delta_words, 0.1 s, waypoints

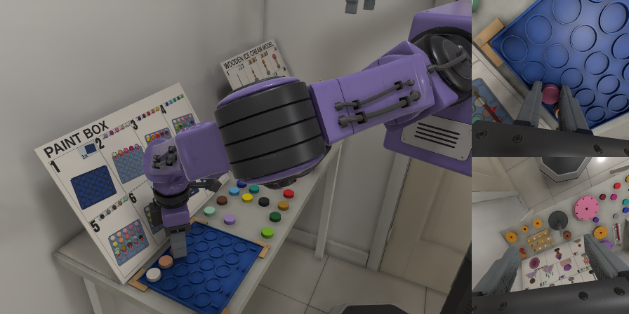R 335 120 1010, 0 100 0, -69 0 -73, 94. L -125 533 544, 0 100 0, 29 0 -96, 27. Base. Camera 1335, 0 50 87, 100 0 0

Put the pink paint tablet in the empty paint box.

R left 1 L right 0 tipaway 0 close 4 B501500500
